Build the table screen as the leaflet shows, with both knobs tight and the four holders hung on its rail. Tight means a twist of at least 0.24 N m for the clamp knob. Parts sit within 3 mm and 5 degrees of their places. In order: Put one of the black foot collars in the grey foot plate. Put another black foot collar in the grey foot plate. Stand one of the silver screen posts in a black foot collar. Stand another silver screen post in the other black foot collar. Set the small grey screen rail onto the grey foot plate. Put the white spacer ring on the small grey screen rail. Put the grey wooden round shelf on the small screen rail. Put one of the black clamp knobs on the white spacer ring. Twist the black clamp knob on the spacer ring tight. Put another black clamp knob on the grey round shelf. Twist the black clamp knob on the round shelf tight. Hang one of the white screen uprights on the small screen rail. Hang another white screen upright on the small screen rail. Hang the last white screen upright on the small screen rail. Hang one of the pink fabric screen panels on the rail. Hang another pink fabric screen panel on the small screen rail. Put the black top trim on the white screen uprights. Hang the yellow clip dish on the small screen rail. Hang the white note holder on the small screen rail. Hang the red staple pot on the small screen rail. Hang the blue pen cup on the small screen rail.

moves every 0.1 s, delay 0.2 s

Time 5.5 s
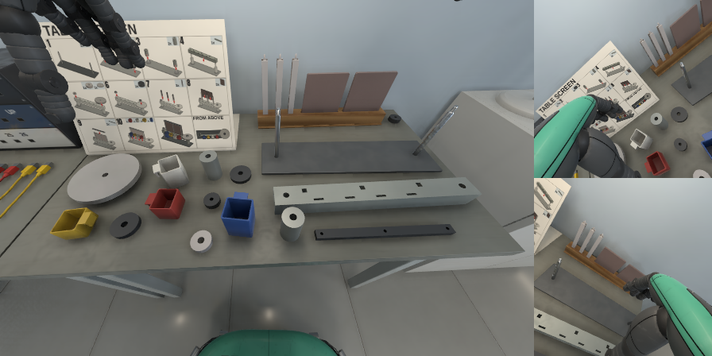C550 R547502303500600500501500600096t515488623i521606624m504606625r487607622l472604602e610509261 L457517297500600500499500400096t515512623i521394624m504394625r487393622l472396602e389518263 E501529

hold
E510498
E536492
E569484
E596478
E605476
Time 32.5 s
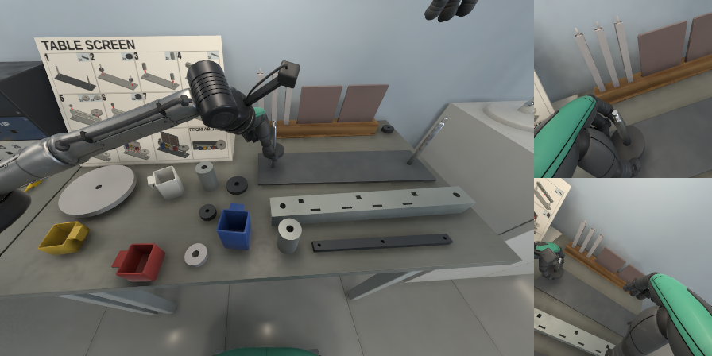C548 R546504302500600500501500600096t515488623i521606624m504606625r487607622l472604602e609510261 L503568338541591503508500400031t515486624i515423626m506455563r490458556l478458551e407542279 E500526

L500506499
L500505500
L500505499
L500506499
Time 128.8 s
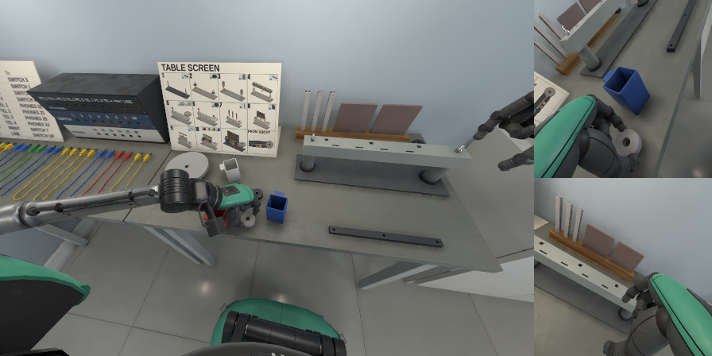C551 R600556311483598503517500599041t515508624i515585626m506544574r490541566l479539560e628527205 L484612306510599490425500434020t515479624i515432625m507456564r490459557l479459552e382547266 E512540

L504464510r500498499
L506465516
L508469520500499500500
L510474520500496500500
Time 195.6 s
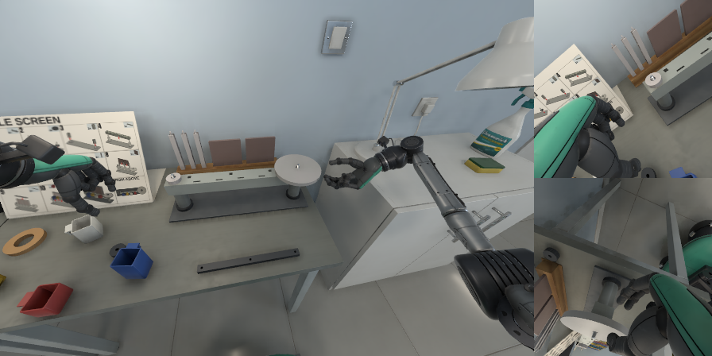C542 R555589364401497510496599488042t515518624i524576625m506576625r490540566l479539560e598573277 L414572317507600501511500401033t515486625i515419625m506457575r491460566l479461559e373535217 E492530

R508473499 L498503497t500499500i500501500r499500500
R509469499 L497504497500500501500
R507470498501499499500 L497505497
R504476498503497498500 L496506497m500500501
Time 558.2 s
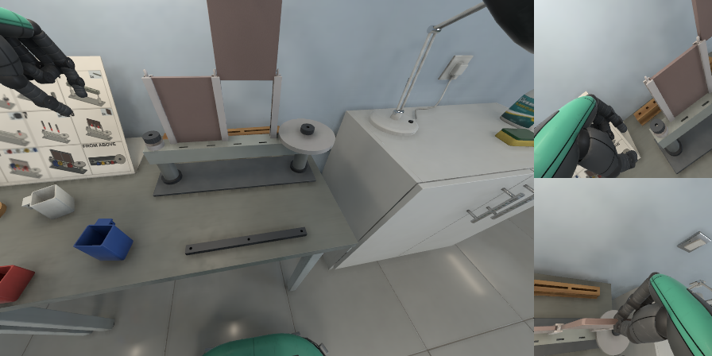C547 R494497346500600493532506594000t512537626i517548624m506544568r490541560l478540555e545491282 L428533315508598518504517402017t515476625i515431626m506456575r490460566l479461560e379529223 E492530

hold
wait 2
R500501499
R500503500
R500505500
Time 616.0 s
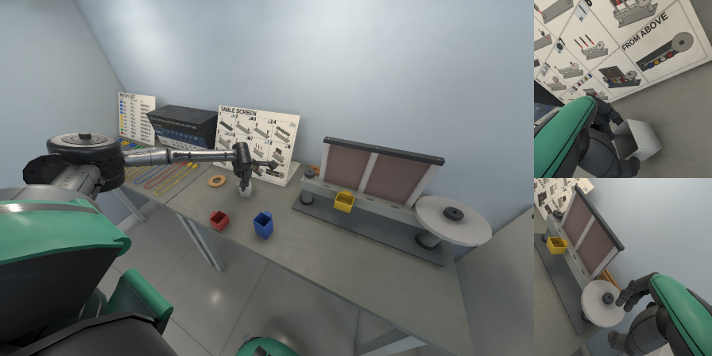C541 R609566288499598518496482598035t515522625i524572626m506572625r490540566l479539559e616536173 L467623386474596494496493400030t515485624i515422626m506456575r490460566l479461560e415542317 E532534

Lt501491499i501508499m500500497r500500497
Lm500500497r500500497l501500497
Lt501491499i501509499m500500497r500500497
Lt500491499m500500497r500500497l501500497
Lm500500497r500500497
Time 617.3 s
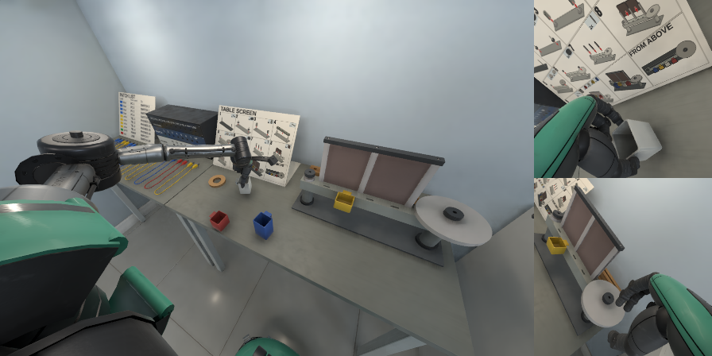C541 R609566288499598518496482598035t515522625i524572626m506572625r490540566l479539559e616536173 L467618385474596495496493400029t515483624i515423626m506456565r490459557l479460553e413541316 E532534

L514483485500514500500
L518485483500515500500
L520487481499515500500
L522489479499514500500
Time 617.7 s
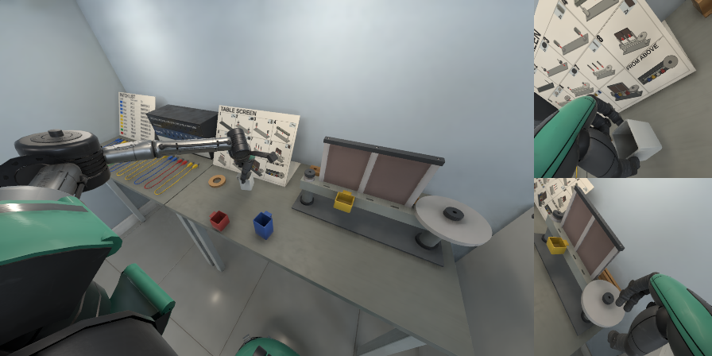C541 R609566288499598518496482598035t515522625i524572626m506572625r490540566l479539559e616536173 L472609381473596499479494403029t515483624i515423626m506455563r490458556l479459551e409539313 E532534

L522490477500514499500
L521491478500514499500e498495499
L520492480500514500500
L519493482499514500500
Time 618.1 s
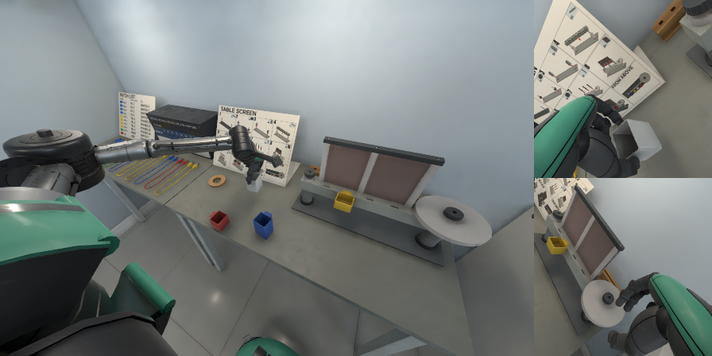C541 R609566288499598518496482598035t515522625i524572626m506572625r490540566l479539559e616536173 L480604373474596505459493409029t515483624i515423626m506455563r490458556l479459551e407538312 E532534

L519494483499515500500
L518495483500515500500
L517495483500514500500
L517494482500514499500
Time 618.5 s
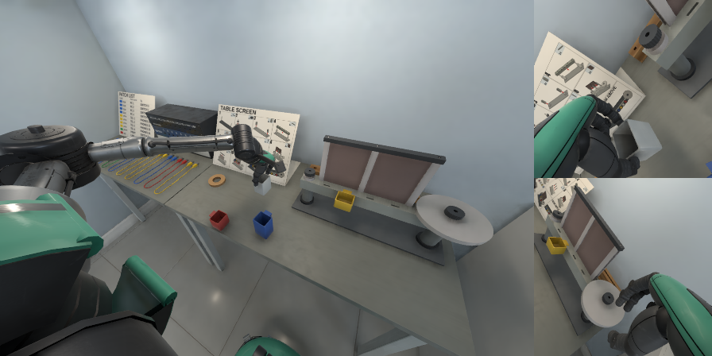C541 R609565288499598518496482598035t515522625i524572626m506572625r490540566l479539559e616536172 L488600366475596510441493419029t515483624i515423626m506455563r490458556l479459551e407536312 E532534

L517494483499514499500
L518495482500514500500
L518495482500514500500
L518495481500515500500
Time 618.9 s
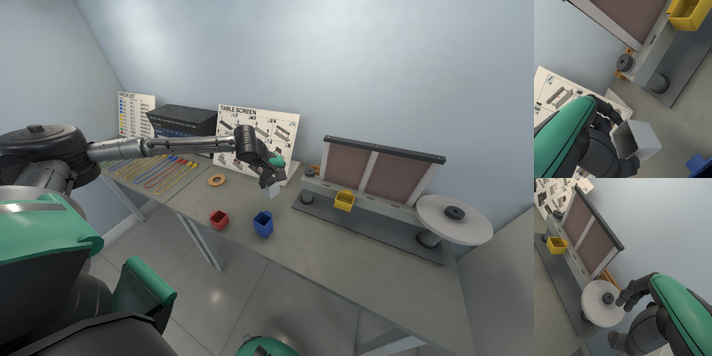C541 R609565288499598518496482598035t515522625i524572626m506572625r490540566l479539559e616536173 L495598360478596514428494431029t515483624i515423626m506455563r490458556l479459551e407536312 E532534

L517496483499515500500
L518497483499514500500
L519497484500514499500
L520497484500514499500e509496506
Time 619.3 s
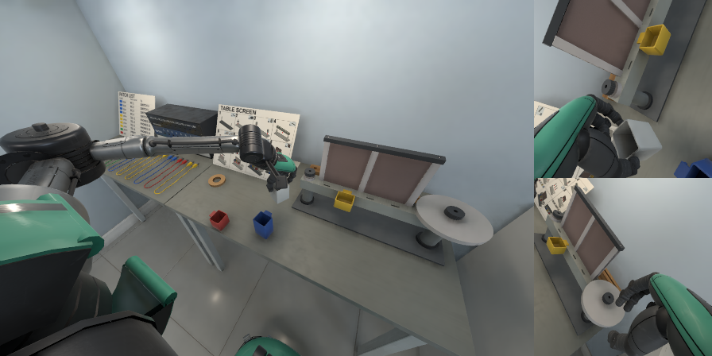C541 R609565288499598518496482598035t515522625i524572626m506572625r490540566l479539559e616536173 L503597352481596519414493450029t515483624i515423626m506455563r490458556l479459551e409536313 E532534

L520498485500514500500
L520498486500514500500
L520498486500515499500
L520499487500515499500
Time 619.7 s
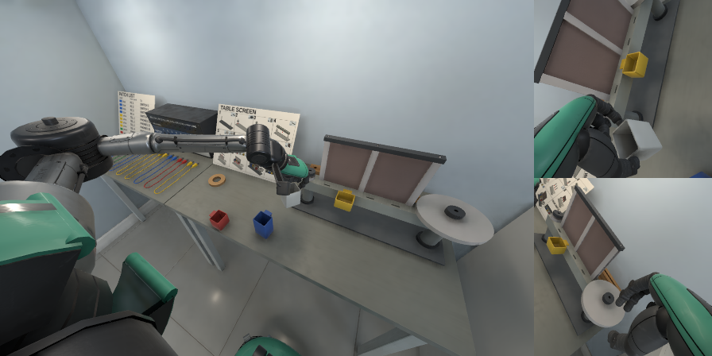C541 R609565288499598518496482598035t515522625i524572626m506572625r490540566l479539559e616536173 L512595345486596522405493468029t515483624i515423626m506455563r490458556l479459551e412534316 E532534

L520499488500514500500
L520500487500514500500
L519500486499514500500
L519500486499514500500
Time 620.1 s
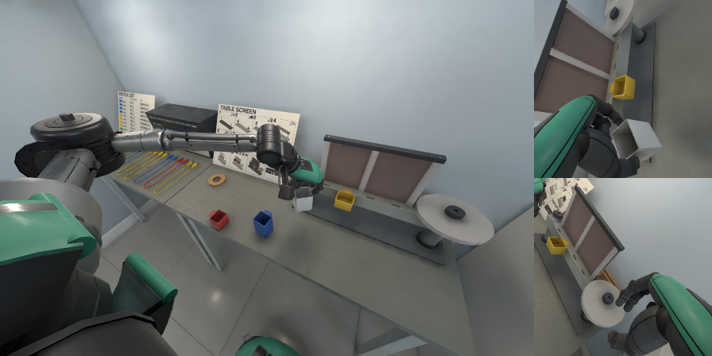C541 R609565288499598518496482598035t515522625i524572626m506572625r490540566l479539559e616536172 L519595341490596525401494486029t515483624i515423626m506455563r490458556l479459551e417534319 E532534

L520499487500514500500
L520499487500514499500
L520499487500515499500e517497506
L521499486500515499500
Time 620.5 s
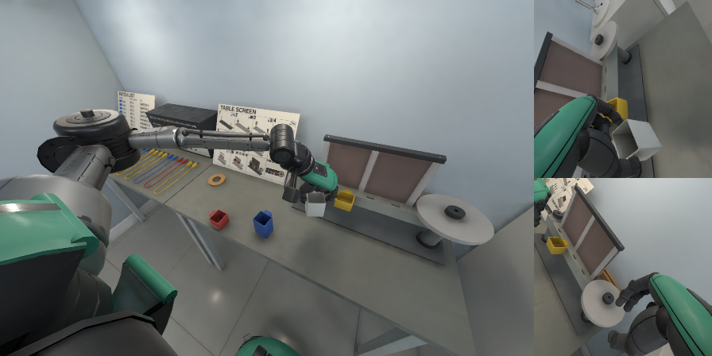C541 R609565288499598518496482598035t515522625i524572626m506572625r490540566l479539559e616536172 L527595335495597525400493506029t515483624i515423626m506455563r490458556l479459551e424534322 E532534

L523499486500514500500
L525501485500513500500
L528500485500512500500
L532500487500510499500
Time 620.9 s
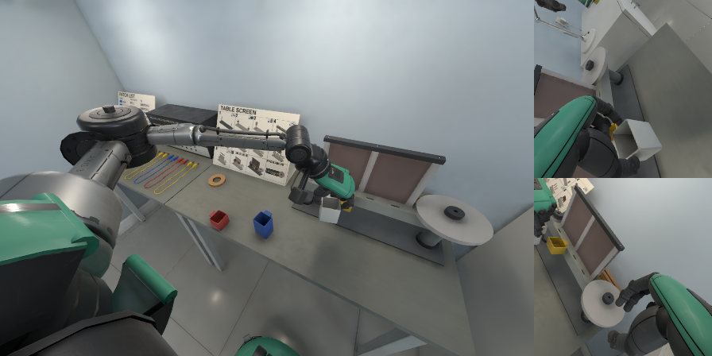C541 R609565288499598518496482598035t515522625i524572626m506572625r490540566l479539559e616536173 L538595329501597526404494529029t515483624i515423626m506455563r490458556l479459551e432534324 E532534

L537502490500508499500
L537503497500507500500e538502503
L533503505500507500500e534502501
L525502513500506499500
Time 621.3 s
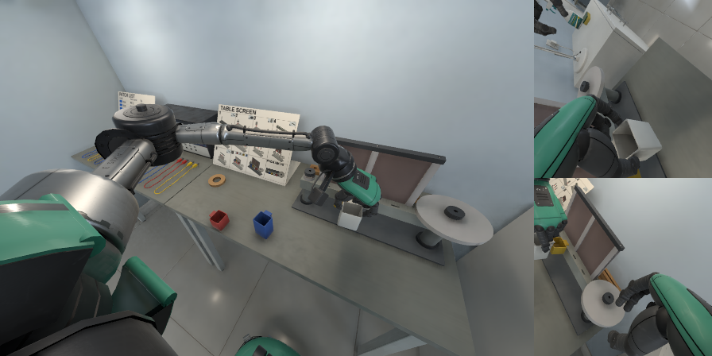C541 R609565288499598518496482598035t515522625i524572626m506572625r490540566l479539559e616536173 L551596324506597525410494543029t515483624i515423626m506455563r490458556l479459551e445536327 E532534

L518503519500503499500
L513502520
L510501516
L506501510
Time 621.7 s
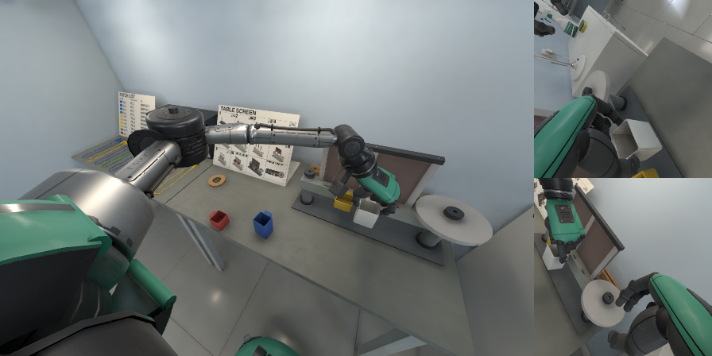C541 R609566288499598518496482598035t515522625i524572626m506572625r490540566l479539559e616536173 L562598328507597524414494550029t515483624i515423626m506455563r490458556l479459551e456538327 E532534

L503501504
hold
hold
hold
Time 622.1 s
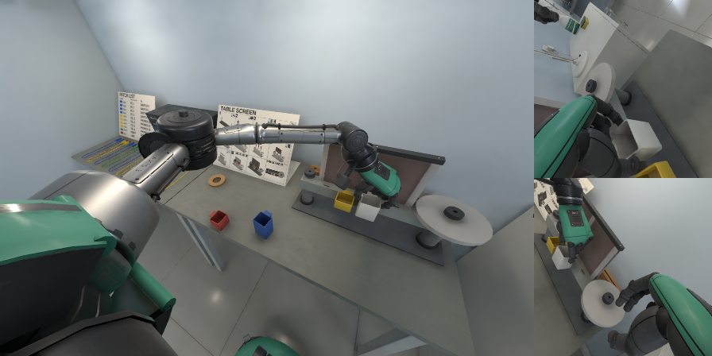C541 R609566288499598518496482598035t515522625i524572626m506572625r490540566l479539559e616536173 L565598333507597525413494550029t515483624i515423626m506455563r490458556l479459551e460539327 E532534

L500500502
L501500502501500500500
L501502502
L501503502
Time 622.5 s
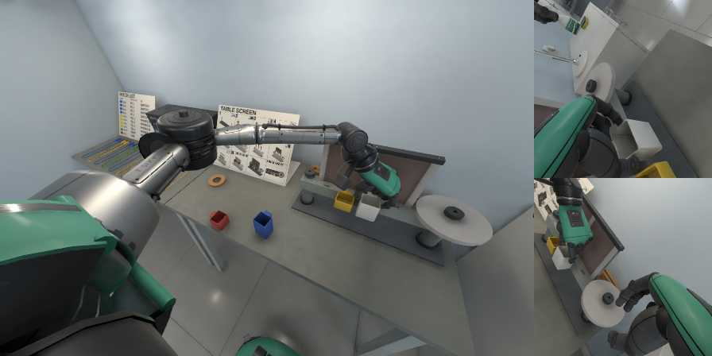C541 R609566288499598518496482598035t515522625i524572626m506572625r490540566l479539559e616536173 L566598333508597525413494550029t515483624i515423626m506455563r490458556l479459551e460539327 E532534

L500503502
L500502501
L500501500
Lt500492499i500509499r500499499l500499500
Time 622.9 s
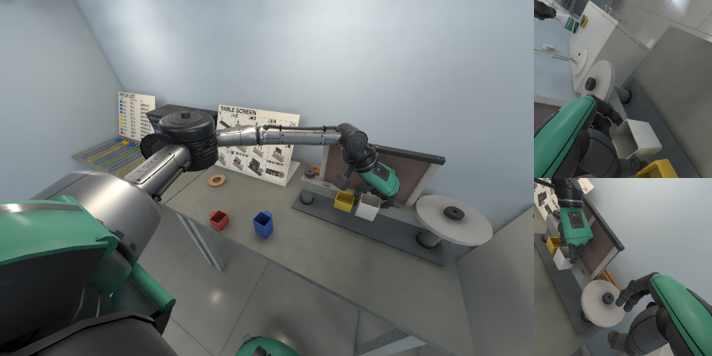C541 R609566288499598518496482598035t515522625i524572626m506572625r490540566l479539559e616536173 L566599334508596526413494550029t515483624i515423626m506455563r490458556l479459551e460540327 E532534

Lt500492499i500509499
Lt500492499
Lt500491499
L500499499501500499500
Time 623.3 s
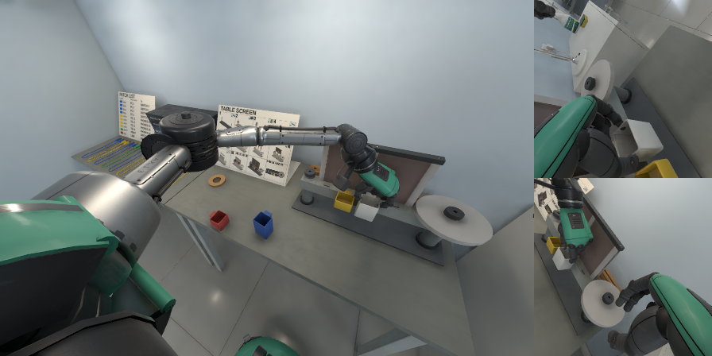C541 R609566288499598518496482598035t515522625i524572626m506572625r490540566l479539559e616536173 L566600334508596526413494550025t515481624i515427625m506455563r490457555l479458551e460540327 E532534

L500499499501501498500
L500499499501501498500t500493499m500500501r500500501
L500499499500501497500i501507499
hold
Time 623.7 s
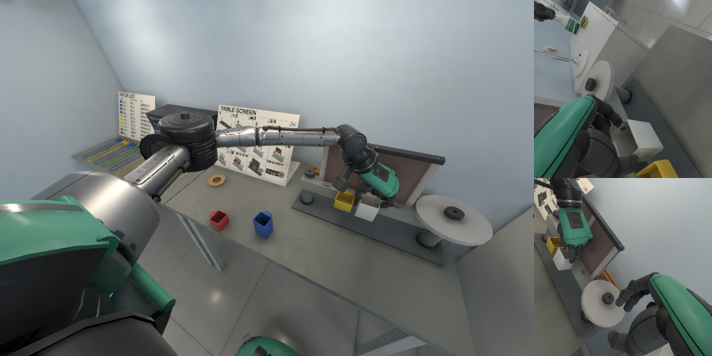C541 R609566288499598518496482598035t515522625i524572626m506572625r490540566l479539559e616536173 L566600334509596526414495550024t515480624i515426625m506455563r490457555l479458551e460540327 E532534

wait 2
L500500500
L499501500
L499501500
L499501500
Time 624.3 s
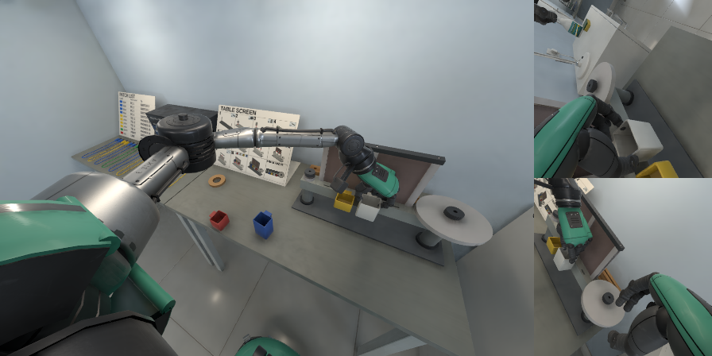C541 R609566288499598518496482598035t515522625i524572626m506572625r490540566l479539559e616536173 L566600334512596526414497551024t515480624i515426626m506455564r490457556l479458551e459541327 E532534

L500501500
L500501500
L500501500
L500502500
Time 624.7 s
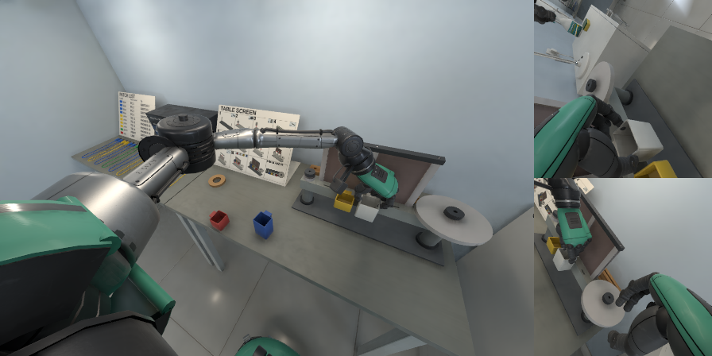C541 R609566288499598518496482598035t515522625i524572626m506572625r490540566l479539559e616536173 L566600334512596526414496551024t515480624i515426626m506455564r490457556l479458551e458541327 E532534

L500503499
L500503499
L500502499
L500501500
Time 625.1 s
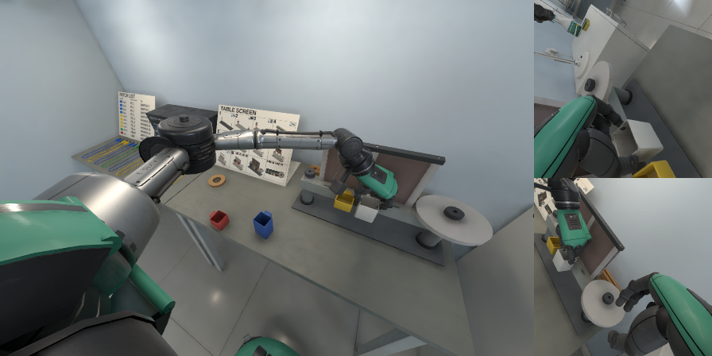C541 R609566288499598518496482598035t515522625i524572626m506572625r490540566l479539559e616536173 L566601334512596526414496551024t515480624i515426626m506455564r490457556l479458551e459542327 E532534

hold
hold
hold
Lt500495499i500505499
